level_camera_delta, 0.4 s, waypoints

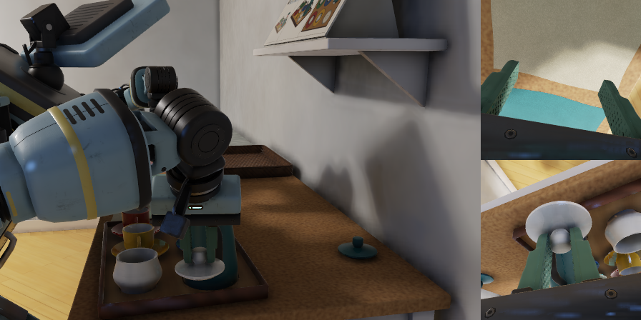R -57 257 617, -1 90 43, -100 0 -4, 21. L -210 245 1256, 0 100 0, -98 0 -20, 86. Base. Camera 378, 0 20 98, 100 0 0

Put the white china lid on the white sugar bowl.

R438498524500476501495 L500500500 B500500500
